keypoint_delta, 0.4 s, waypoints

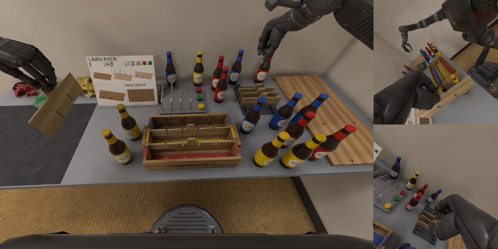R 263 249 491, 0 100 5, -4 -5 100, 22, tips 15 28 124, 21 65 126, 4 65 126, -12 66 122, -28 68 109. L -395 260 325, 11 99 -1, -99 11 3, 0, tips 13 -41 124, 16 -55 125, 4 -56 125, -12 -51 122, -28 -53 110. Base. Head 0 52. Camera 1411, 0 80 61, 100 0 0

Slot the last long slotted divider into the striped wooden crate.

R500500500500500496499499505t500500500m500500500l500500500 L549502502498500500498500499t502486495i504509497m500505498r500499500l500500500 B500500500 E499500
